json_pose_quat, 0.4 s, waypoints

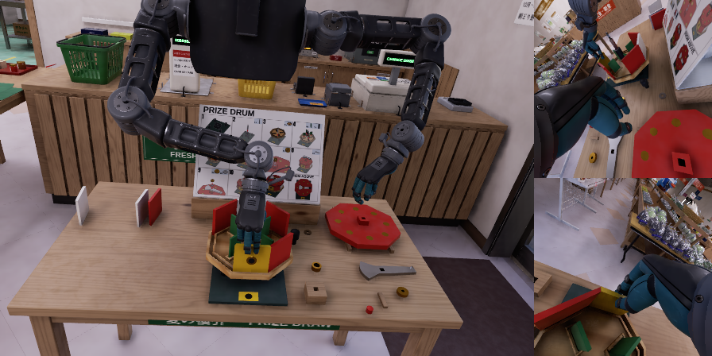R 502 50 941, 0 2 -100, 98 -18 0, 3, tips 14 36 125, 24 52 126, 6 55 125, -10 43 56. L 282 388 972, 0 0 -100, -48 88 0, 16, tips 15 -31 124, 24 -62 125, 6 -62 125, -10 -40 66. Base. Camera 1208 -11 1516, -88 9 -47, 5 99 10
{"right": {"position": [0.502, 0.050, 0.941], "rotation": [0.007, -0.769, -0.639, -0.008], "gripper": 0.003, "thumb": [0.014, 0.036, 0.125], "index": [0.024, 0.052, 0.126], "middle": [0.006, 0.055, 0.125], "ring": [-0.010, 0.043, 0.056]}, "left": {"position": [0.282, 0.388, 0.972], "rotation": [0.000, -0.248, 0.969, 0.001], "gripper": 0.016, "thumb": [0.015, -0.031, 0.124], "index": [0.024, -0.062, 0.125], "middle": [0.006, -0.062, 0.125], "ring": [-0.010, -0.040, 0.066]}, "base": [0.000, 0.000, 0.000]}

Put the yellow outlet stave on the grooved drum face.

{"right": {"position": [0.502, 0.050, 0.939], "gripper": 0.000, "thumb": [0.016, 0.041, 0.124], "index": [0.024, 0.051, 0.125], "middle": [0.006, 0.053, 0.124]}}
